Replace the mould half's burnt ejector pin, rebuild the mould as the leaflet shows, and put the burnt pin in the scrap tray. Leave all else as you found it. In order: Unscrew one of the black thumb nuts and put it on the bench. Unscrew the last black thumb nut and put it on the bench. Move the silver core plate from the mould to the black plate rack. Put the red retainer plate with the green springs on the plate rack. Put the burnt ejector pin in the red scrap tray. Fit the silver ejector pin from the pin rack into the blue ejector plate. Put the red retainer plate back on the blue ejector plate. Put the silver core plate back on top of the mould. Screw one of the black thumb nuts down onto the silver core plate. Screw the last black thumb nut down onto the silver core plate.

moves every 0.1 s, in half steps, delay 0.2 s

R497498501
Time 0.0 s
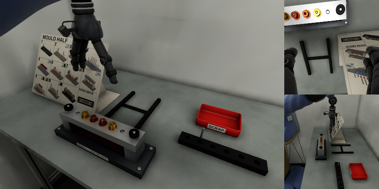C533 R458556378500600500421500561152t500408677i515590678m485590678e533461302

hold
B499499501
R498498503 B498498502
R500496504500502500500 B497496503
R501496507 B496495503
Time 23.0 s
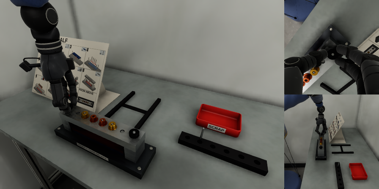C533 R437577358500600500477500597017t500480676i515520677m485519677e523456302

R498496503500400500500e494484495
R499498504500398500500m500493498
R498498503501398498500e494484495
R498498503500400500500
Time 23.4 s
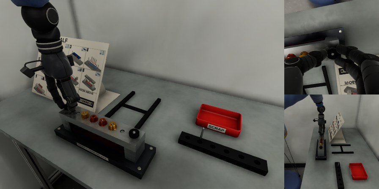C533 R438577359500600500420500559016t500480676i515520677m485518677e521452301

R498498503500400500500e492482494
R498498503500400500500
R496498502501400498500e491482495
R496498502501398498500
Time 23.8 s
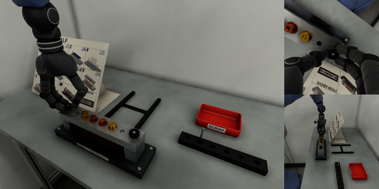C533 R438577359500600500400500491016t500480676i515520678m485518677e519449301

R496498502500400500500e490484497
R496500502500402500500
R497498500502402501500e491484495
R497498500502400501500i500488496
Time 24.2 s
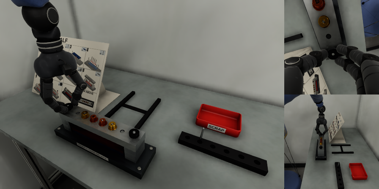C533 R437577360500600500432500426016t500481676i515520678m485518677e516445300

R497500500501400498500e487482497
R496500499501402498500
R496498499501402498500e488484496
R498498499500402500500e488482496
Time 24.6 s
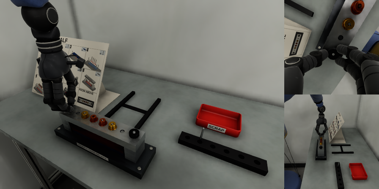C533 R437577360500600500499500400016t500481676i515520678m485519677e513441300

R498498499500402500500
R498498499502400501500e489484494
R498498499502400501500
R500498500503402500500
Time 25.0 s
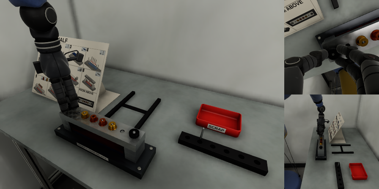C533 R436577359500600499565500424016t500481676i515520678m485519677e510437299

R500500500501402498500e485482496
R500500500500400500500
R500498500500400500500e485482493
R500498500500402500500
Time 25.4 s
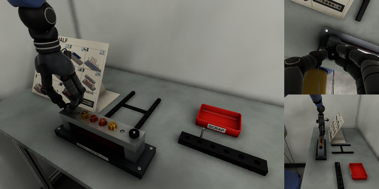C533 R436577359500600500599500487016t500480676i515519677m485519677e507432298

R500500500500402500500e484482495
R500500500502402501500t500513495i500490496
R499498502503424500500t500506498i500496499m500497499
R497496500501462498500t500501500i500501500m500501500
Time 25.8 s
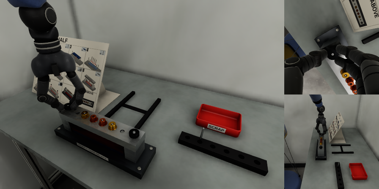C533 R437577358500600499582501557016t500479676i515519677m485518677e503428297

R496496502t500499500i500502500m500502500
R496496502500498500500t500498500i500503500m500503500
R497496500500500500500t500497499i500504500m500504500
Rt500492499i500508500m500509500
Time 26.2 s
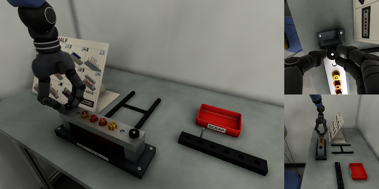C533 R437577359500600500565500576020t500477677i515520677m485520677e501426296

Rt500491500
Rt500494500i500505500
R497498500500510500500m500503501
R497498500500544500500i500502501e509510505
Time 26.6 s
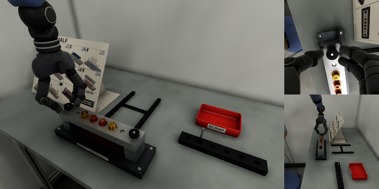C533 R437577359500600500565500576034t500470676i515527677m485527677e501426296

R497498500500580500500t500501500
R496498502500596500500e518520506
R496498502500598500500
R496498502500598500500
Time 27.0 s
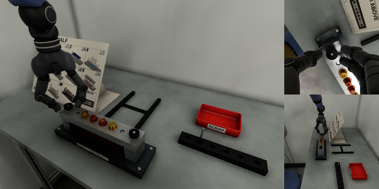C533 R437577359500600500589500545039t500469676i515530678m485530678e503427296

R496498502500600500500e519522508
R496498502500600500500
R496498502500598500500
R499500502500598500500e516522505
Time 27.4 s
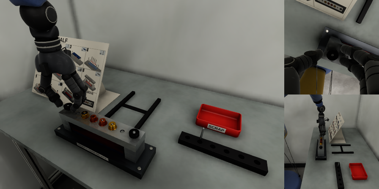C533 R436577359499600500597501474038t500469676i515530678m485530678e507432298

R500500500498598499500
R500498500498598499500
R500496500501598498500e519524502
R500496500501600498500
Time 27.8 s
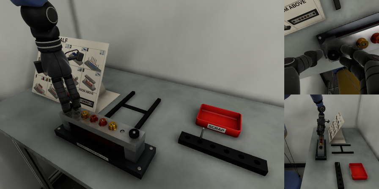C533 R437577360499600500555500416038t500469676i515530678m485530678e510436299

R498498499500598500500e515520504
R498498499500598500500
R500498497500598500500e516520502
R500498497500598500500
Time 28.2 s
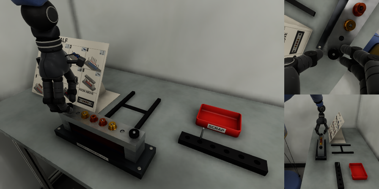C533 R437577360500600500485500401038t500469676i515530678m485530678e513440299

R500498497500598500500
R500498497500600500500e513520503
R498498499498600499500
R497498498498598499500
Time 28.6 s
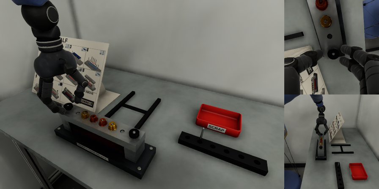C533 R437577360500600501423500436038t500469676i515530678m485530678e517445300

R497498498500598500500e516522502
R498498496500598500500
R498498496500598500500e512518501
R497500498500598500500
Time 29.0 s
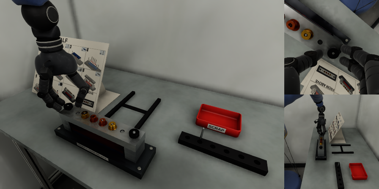C533 R438576360500600500400500504038t500469676i515530678m485530678e519448300

R494498498500600500500e510520503
R494498498500598500500
R495498496500598500500e510518503
R497498498500598500500
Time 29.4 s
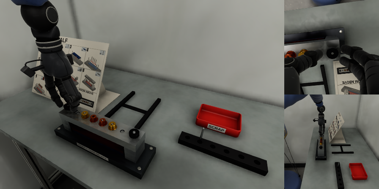C533 R438577359500600500428500569038t500469676i515530678m485530678e521452301

R496498499500582500500t500507501i500492500m500492500
R497500500500546500500t500511501i500487500m500488500
R497500500t500512500i500487500m500487500
R497500500500502500500t500505500i500496500m500496500
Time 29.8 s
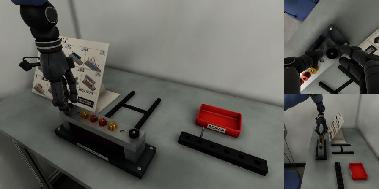C533 R437577359500600500483500598031t500472677i515527679m485527678e523455302

Rt500504498i500499499m500499499
Rt500509496i500495497m500497498
Rt500514493i500490495m500492496
R497498500500480500500e497492498
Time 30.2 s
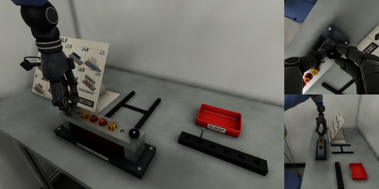C533 R438577359500600500486500599019t500477677i515520679m485519678e523456302

R497498500501442498500t500515494i500489496m500492497
R497496500501414498500m500493498
R497496500500402500500t500514495e495486493
R497496500500400500500
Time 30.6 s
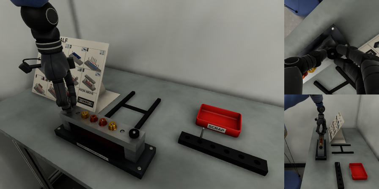C533 R438577359500600500460500592016t500479676i515519677m485516676e522455302

R497496500500400500500e494484495
R497498500500400500500
R497498500500402500500e491484495
R499496502500402500500
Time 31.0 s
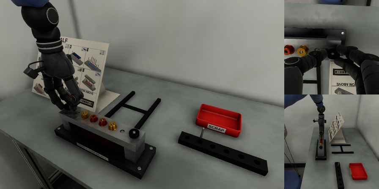C533 R438577359500600500409500541016t500479676i515520678m485516677e521451301

R499496502501402498500
R499498502501400498500e491486498
R499498502500400500500
R499498502500402500500e487482497
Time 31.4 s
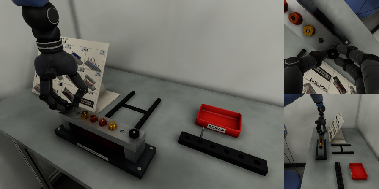C533 R437577360500600501404500470016t500480676i515520678m485517677e519448300

R499498502501402498500t500512496i500486496m500492497
R499498502501402498500
R500498500501402498500e488484496
R500498500501402498500
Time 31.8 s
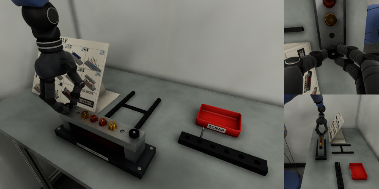C533 R437577360499600500441500419016t500481676i515521678m485517677e516444300

R500498500501400498500e485480496
R500498500500400500500
R500498500500402500500e488482496
R500498503501402498500
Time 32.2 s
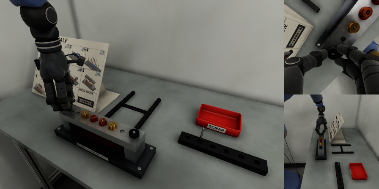C533 R436577360500600500519500402016t500481676i515521678m485517677e513440299

R500498503501402498500e487482495
R500498503502402501500
R500498503502402501500e488482493
R500498503501400498500
